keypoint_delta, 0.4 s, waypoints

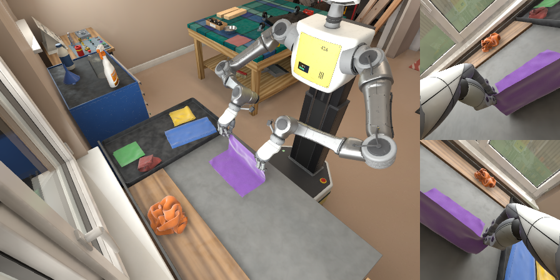R 30 922 929, 1 100 2, -80 2 -60, 0, tips 17 42 135, 25 53 135, 7 53 136, -11 51 131. L 180 923 714, 2 100 1, 80 -2 60, 0, tips 17 -42 135, 26 -55 136, 7 -53 137, -11 -52 132. Base. Camera 1061, -5 72 70, 100 7 0

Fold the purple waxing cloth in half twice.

R446522463536492525537499526t503523491i497488495m499493496r500501500 L448521462534491527535498528t503477492i496513495m499508496 B500500500
